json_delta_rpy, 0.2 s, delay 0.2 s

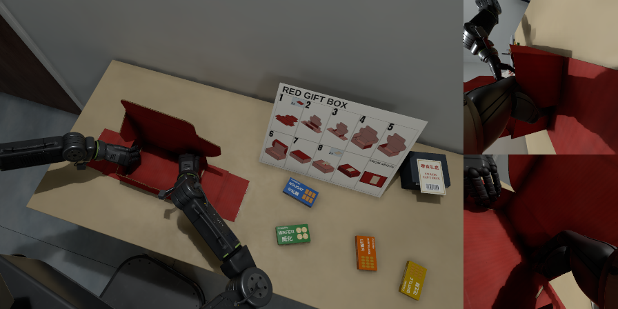R 543 23 46, 21 15 -97, 79 55 26, 3, tips 13 31 104, 17 47 105, 3 48 106, -11 47 102, -23 49 91. L 496 214 22, 62 -2 -79, 3 100 0, 0, tips 11 -34 103, 17 -44 105, 4 -43 105, -10 -42 102, -23 -41 92. Base. Camera 286 -288 1027, 34 19 -92, 48 -88 0

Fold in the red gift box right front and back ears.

{"right": {"position": {"x": -3.5, "y": -6.5, "z": 3.5}, "rotation": {"roll": -0.2, "pitch": 0.4, "yaw": 1.5}}}
